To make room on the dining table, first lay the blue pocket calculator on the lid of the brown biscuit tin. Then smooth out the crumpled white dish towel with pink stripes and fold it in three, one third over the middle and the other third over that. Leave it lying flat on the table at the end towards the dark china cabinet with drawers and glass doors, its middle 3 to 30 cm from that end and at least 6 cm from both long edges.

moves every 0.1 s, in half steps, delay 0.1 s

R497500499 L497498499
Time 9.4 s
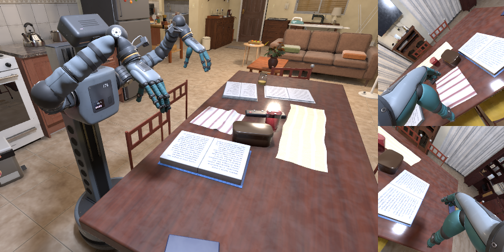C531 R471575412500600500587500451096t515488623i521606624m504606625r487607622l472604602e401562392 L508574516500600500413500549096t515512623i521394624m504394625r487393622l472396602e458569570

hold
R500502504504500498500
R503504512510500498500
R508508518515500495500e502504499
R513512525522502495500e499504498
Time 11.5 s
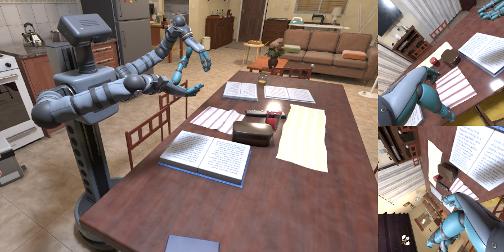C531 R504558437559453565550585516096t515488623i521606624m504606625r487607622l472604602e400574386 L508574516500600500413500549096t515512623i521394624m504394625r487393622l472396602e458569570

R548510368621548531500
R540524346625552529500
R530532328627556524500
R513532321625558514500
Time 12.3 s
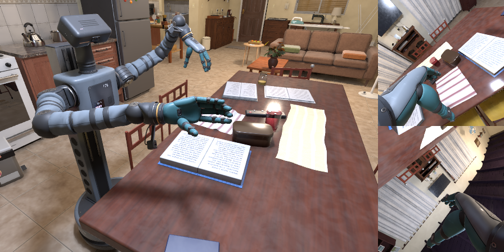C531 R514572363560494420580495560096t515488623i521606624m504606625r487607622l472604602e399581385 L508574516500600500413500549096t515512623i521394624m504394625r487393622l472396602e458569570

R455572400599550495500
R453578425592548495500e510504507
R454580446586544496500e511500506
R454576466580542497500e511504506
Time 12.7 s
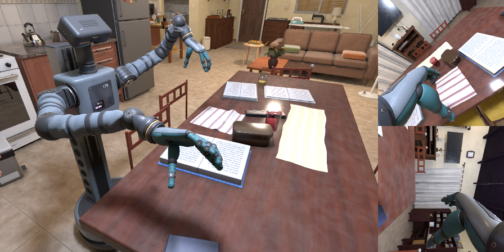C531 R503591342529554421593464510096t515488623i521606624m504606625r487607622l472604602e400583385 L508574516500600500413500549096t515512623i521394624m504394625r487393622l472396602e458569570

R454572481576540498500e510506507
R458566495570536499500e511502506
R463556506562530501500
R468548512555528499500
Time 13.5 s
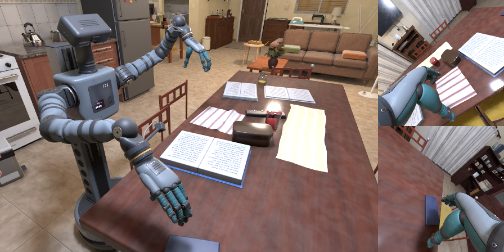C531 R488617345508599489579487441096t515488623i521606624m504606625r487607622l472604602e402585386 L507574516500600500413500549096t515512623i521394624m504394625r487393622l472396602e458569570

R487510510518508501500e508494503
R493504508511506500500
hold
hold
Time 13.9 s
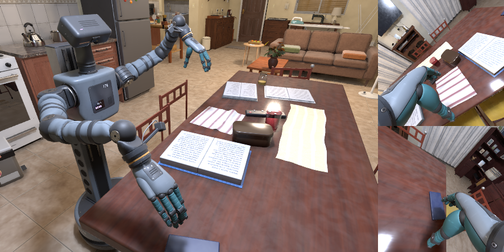C531 R487620348508600501576495435096t515488623i521606624m504606625r487607622l472604602e402585386 L507574516500600500413500549096t515512623i521394624m504394625r487393622l472396602e458569570

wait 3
R494500501
hold
R494500501
hold
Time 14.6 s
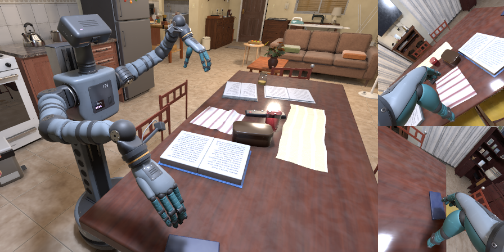C531 R486619347508600500576494435096t515488623i521606624m504606625r487607622l472604602e402585386 L507574516500600500413500549096t515512623i521394624m504394625r487393622l472396602e458569570

hold
R501528497503500501500 L492508482500506500500
R503556492 L485516463500510500500
R505566491503498503500 L483520453500512500500
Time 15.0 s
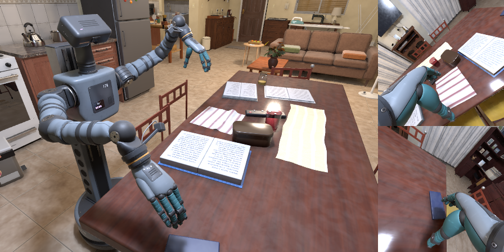C531 R486622347507600501576495435096t515488623i521606624m504606625r487607622l472604602e402586386 L507575515500600500414500551096t515512623i521394624m504394625r487393622l472396602e458569570

R502560490 L481518454499512498500
R500546496503500501500 L483518457499512498500
R497532499 L483518457500512500500t500499500i500501500r500501500
R499526503 L483518457500512500500m500501500
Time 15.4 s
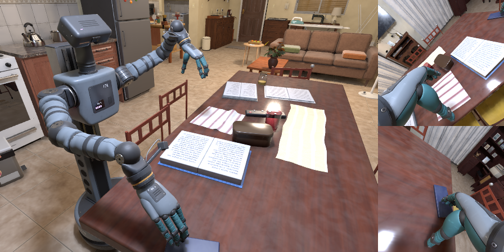C531 R488635345505600504576498435096t515488623i521606624m504606625r487607622l472604602e406591388 L504579505500600500419500558096t515512623i521394624m504394625r487393622l472396602e460570568

R495524504 L482518455497512499500l500501500
R488514512 L482520455497512499500
R478512523 L485520456500512500500e509490485
R467510539501498502500 L486520456500514500500
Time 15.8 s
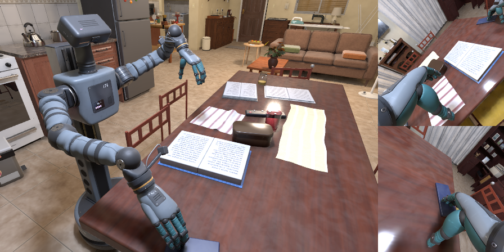C531 R487638346507600503576497435096t515488623i521606624m503610624r487607622l472604602e404594387 L500584495501600499424501566096t515511623i521395624m504395625r487394622l472397603e462569566

R458508552502494504500m501494502e443502471 L484518455500514500500m500501500r500501500l500500501
R451508557503492503500m501492502e440500474 L483518457500512500500
R450506560503494503500m501491502e449500479 L483518457499512498500
R450504560503494503500m500495501 L483520457497512499500
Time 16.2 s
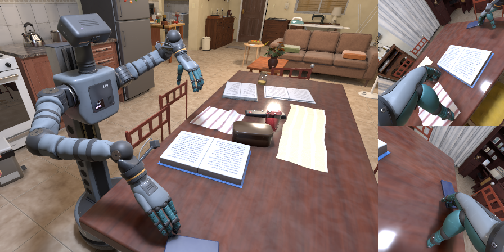C531 R480639356507600502579496438096t515488623i521606624m504609625r487607622l472604602e391594380 L497588485500600500431500573096t515511623i521395624m504395625r488395622l472396603e464567562

R453498561503492503500m500501500 L483518457498512501500t500499501i500501501
R453498561503492501500 L483518457500512500500t500500501
R455498560503494501500 L485518456499512498500i500501500
R454500558501494502500m500501500 L485518458499512498500
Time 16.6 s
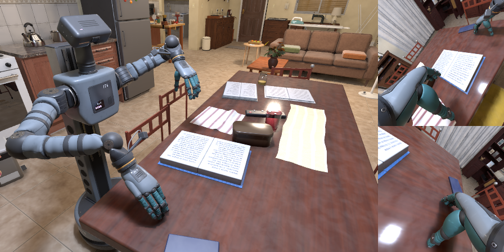C531 R470640369506600503582497442096t515488623i521606624m504605626r487607622l472604602e379595377 L494592475500600499438501579096t515511623i521396625m504395625r488395622l472397603e467567558

R454498558501492502500 L484518459499512498500
R454498558500492500500 L483520457498512501500t500499501i500499500e512492473
R455498560500494500500 L485520456498512501500
R455500560501494502500 L485518458499512498500
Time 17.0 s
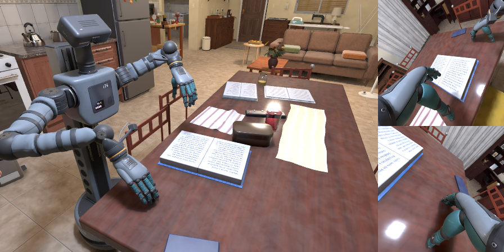C531 R461639382506600504584497447096t515488623i521606624m504606626r487607622l472604602e371595377 L490597466501600499446501584096t515510623i521396624m504395625r488395622l472397603e470565552

R457500559501492502500 L485520458499512498500i500501500m500501500r500501500
R456498557503492501500 L484518459499512498500
R458498557503494501500 L483520457500512500500
R464500547500496500500 L485518456498512501500
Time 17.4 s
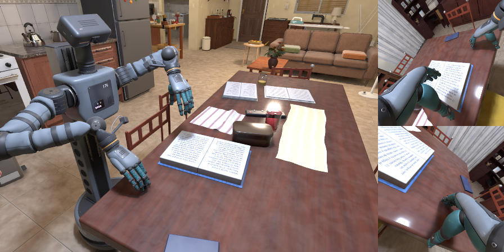C531 R451640395505600504587497451096t515488623i521606624m504606626r487607622l472604602e365595376 L487601456501600499454502589096t515510624i521397625m504396625r488396622l472397603e472565545

R472500535e496496502 L486518460497512499500
R485500520e500494500 L490510478
L496504495500502500500
L499500503
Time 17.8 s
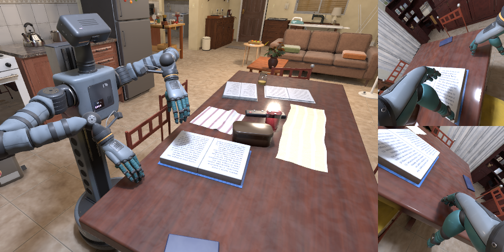C531 R446640402506600504588497452096t515488623i521606624m504606626r487607622l472604602e363594377 L484605448501600498461502592096t515510624i521397625m504396625r488396622l472397603e474565538

hold
R499498503
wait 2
L497498503
hold
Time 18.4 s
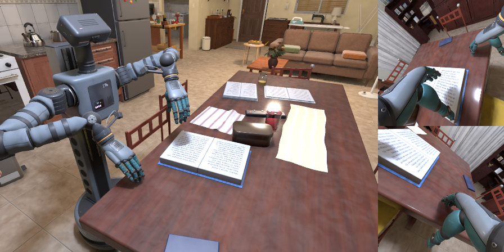C531 R446639402505600504588498452096t515488623i521606624m504606626r487607622l472604602e363594377 L484605448501600498462502592096t515510624i521397625m504396625r488396622l472397603e475565538

hold
hold
R521472473
R543448441
R558456425500504500500
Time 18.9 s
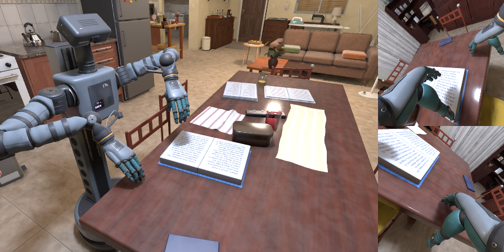C531 R447637400505600504588498452096t515488623i521606624m504606626r487607622l472604602e364593376 L484605448501600498462502592096t515510624i521397625m504396625r488396622l472397603e474565538

R560478420500508500500
R563492416500510500500 L499500503
R563500416499512498500e550498504
R563502416497512499500
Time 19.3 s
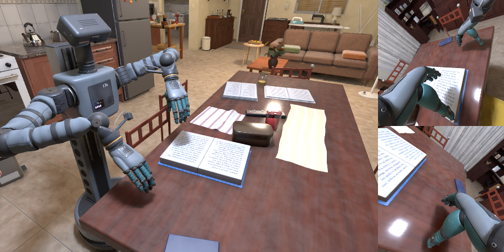C531 R461631382504600505586499448096t515488623i521606624m504606626r487607622l472604602e372592376 L484605448501600498461502592096t515510624i521397625m504396625r488396622l472397603e474565538

R564502414497510499500
R565502416499510498500
R562504419497512499500
R556502429497512499500
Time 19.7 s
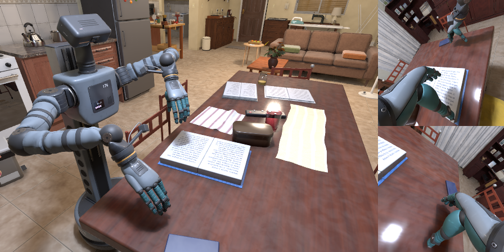C531 R475632363505600505581499442096t515488623i521606624m504606626r487607622l472604602e385592379 L484605448501600498461502592096t515510624i521397625m504396625r488396622l472397603e474565538

R547502439497510499500
R538506448497508497500
R526516464
R513526481497502499500
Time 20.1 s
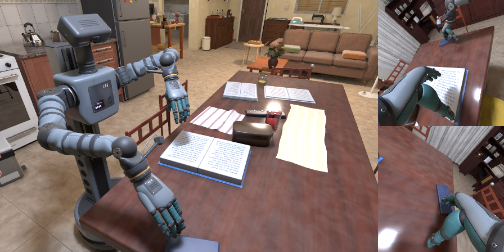C531 R486633348505600505577499436096t515488623i521606624m504606626r487607622l472604602e401591385 L484605448501600498461502592096t515510624i521397625m504396625r488396622l472397603e474565538

R504534494
R500534500
R496520502
hold
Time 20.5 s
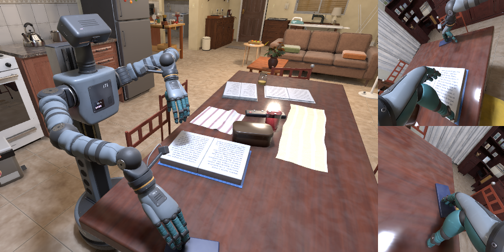C531 R488638345507600503576497436096t515488623i521606624m504605625r487607622l472604602e406593388 L484605448501600498462502592096t515510624i521397625m504396625r488396622l472397603e474565539

Rm500501500
hold
R492514506m499502500
R486512513
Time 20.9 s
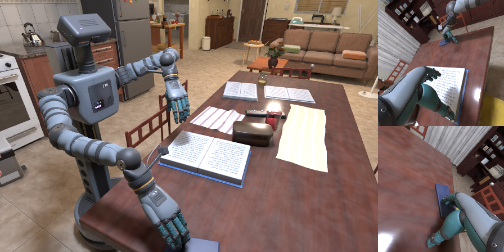C531 R489638345508600502576495436096t515488623i521606624m504605625r487607622l472604602e405594388 L484605448501600498461502592096t515510624i521397625m504396625r488396622l472397603e474565538

R481512517m499502501
R479510521
R478510523m501496502e479500488
R478508523m501492503e480498489
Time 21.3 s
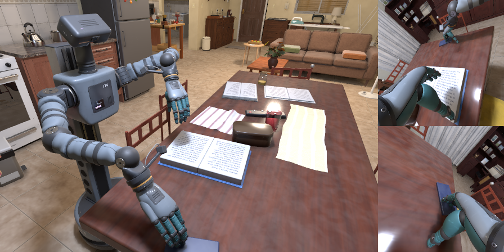C531 R487639348508600502576495435096t515488623i521606624m503614624r487607622l472604602e401595385 L485605448501600498462502592096t515510624i521397625m504396625r488396622l472397603e474565538

R479508521m501489503e483498492
R484508514m501488503e497502497
Rm501487503
Rm500487502
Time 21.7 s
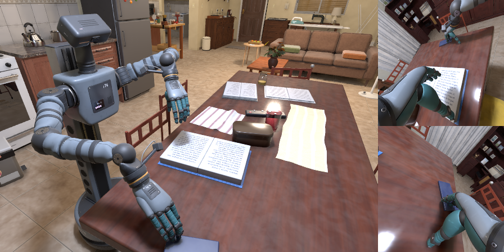C531 R484639351508600502576495436096t515488623i521606624m504612624r487607622l472604602e396594383 L484605448501600498462502592096t515510624i521397625m504396625r488396622l472397603e474565538

Rm500486502
R495504502m500487502
R498482496m500488502
R503466492505504502500
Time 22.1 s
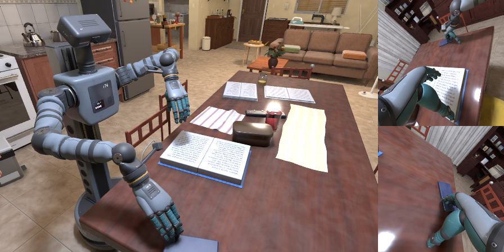C531 R484638351507600502576495436096t515488623i521606624m505605625r487607622l472604602e396594383 L484605448501600498461502592096t515510624i521397625m504396625r488396622l472397603e474566538

R503470492506516493500m499501500
R499486492506526489500m500508499
R499496487507532486500m500509499
R502498486507532486500
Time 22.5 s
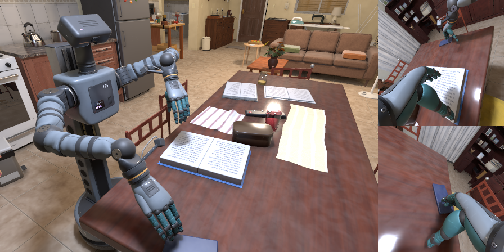C531 R485633348511599505569496428096t515488623i521606624m504601626r487607622l472604602e397592383 L484605448501600498462502592096t515510624i521397625m504396625r488396622l472397603e474565538

R503498483507532486500
R505498482506532484500
R503498483506532484500
R504498485507532486500
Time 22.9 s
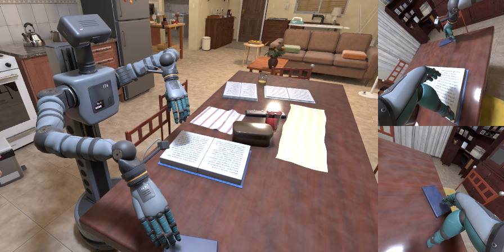C531 R486633344524597506548493413096t515488623i521606624m504606626r487607622l472604602e397593383 L484605448501600498462502592096t515510624i521397625m504396625r488396622l472397603e474565538

R504498485507532486500
R503498483504532485500
R503498483504532485500
R504498485507530486500e524498513
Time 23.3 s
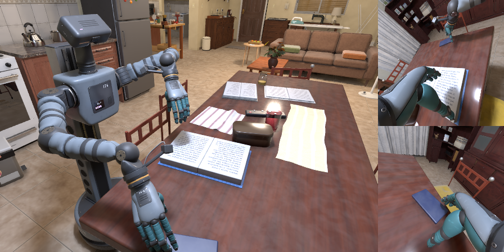C531 R488633340536593503524493403096t515488623i521606624m504606626r487607622l472604602e399594384 L484605448501600498461502592096t515510624i521397625m504396625r488396622l472397603e474565538

R504498485507530486500e524496515
R503498483506532484500
R504498485506532484500
R503498488505528487500
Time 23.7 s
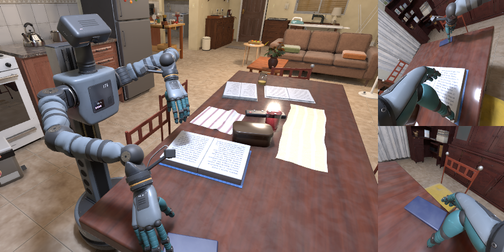C531 R490633336546589498500497400096t515488623i521606624m504606626r487607622l472604602e403594387 L484605448501600498462502592096t515510624i521397625m504396625r488396622l472397603e474565538

R500498496502516495500
hold
R496498502500500500500
hold
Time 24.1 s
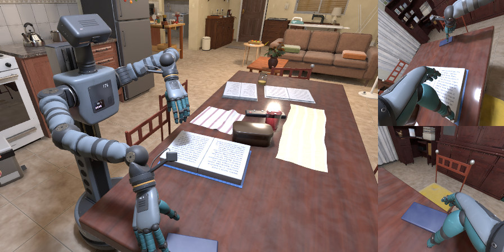C531 R491632333550586493487500401096t515488623i521606624m504606626r487607622l472604602e407594389 L484605448501600498461502592096t515510624i521397625m504396625r488396622l472397603e474565538

hold
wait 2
R498498505
hold
hold
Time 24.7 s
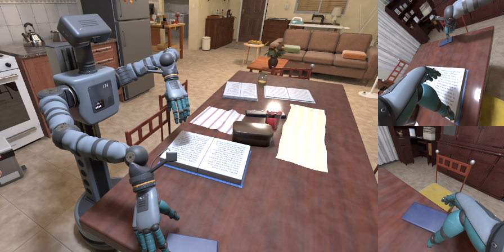C531 R491632333551586493487500401096t515488623i521606624m504606626r487607622l472604602e407594389 L484605448501600498461502592096t515510624i521397625m504396625r488396622l472397603e474565538

hold
Rm500497500
Ri498500500m500476497r500487502l500497502
Ri496500500m500449480r500460494l502476507
Ri495500500m501447461r502439468l506444494
Rm502464458r503449450l507439465
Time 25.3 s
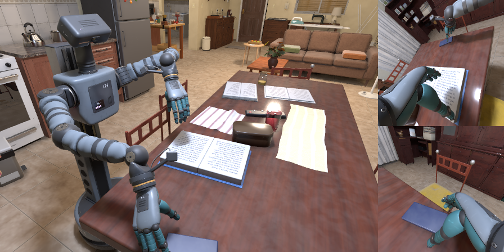C531 R491632333551586493487500401090t515488623i519606624m504579621r487590623l472598606e407594389 L484605448501600498461502592096t515510624i521397625m504396625r488396622l472397603e474565538

Ri498500500r502475452l504462454
Rr501495474l502490464
Rm501498493l500500488
Rt500501500i500499500m500500494r500500498l501501495
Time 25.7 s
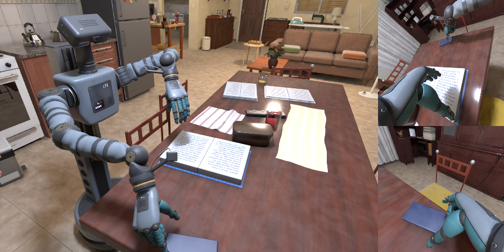C531 R491632333551586493487500401072t515488623i516605624m506544580r490540568l478538565e407594389 L484605448501600498462502592096t515510624i521397625m504396625r488396622l472397603e474565538

R496512506500502500500i500499500m500500496r500500499
R495530509500504500500t500504501i500496501l501500498
R496538506l500500499
R497536503
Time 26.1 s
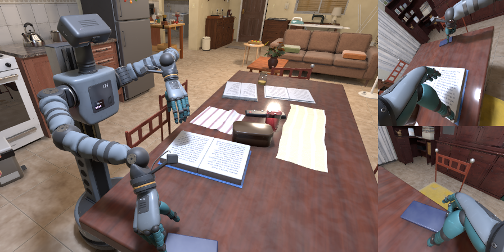C531 R491636334550586493486500401069t515489623i516604624m506543575r490540566l479539560e407596389 L484605448501600498462502592096t515510624i521397625m504396625r488396622l472397603e474565538

R497524503
hold
hold
Rt500505500i500494500
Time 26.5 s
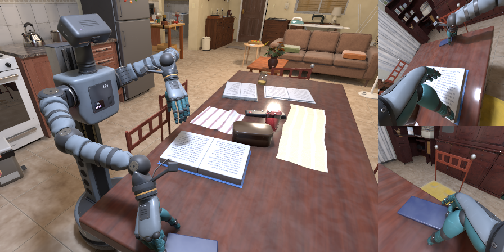C531 R491641334550586493485500401065t515492624i516601625m506543575r490540566l479539560e407598390 L484605448501600498462502592096t515510624i521397625m504396625r488396622l472397603e474565538

Rt500511500i500488500
Rt500513500i500487500
Rt499512500i499487500
Rt499513500i499493500
Rt499503500i499498500
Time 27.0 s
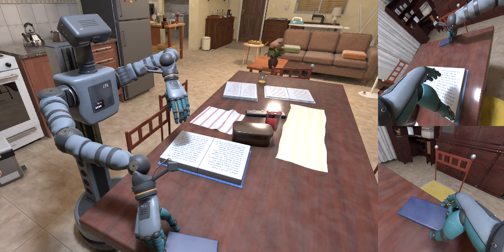C531 R491641334550586493485500401046t516504624i515587625m506543575r490540566l479539560e407598390 L484605448501600498462502592096t515510624i521397625m504396625r488396622l472397603e474565538

Rt500508500i500493500m500500499r500500499l500500499
Rt500514500i501486500m500500497r500500497l501500497
Rt501518499i502481499
Rm500500497r500500497l501501497
Rm500500497r500500497l501501497
Rt500518499m500500497
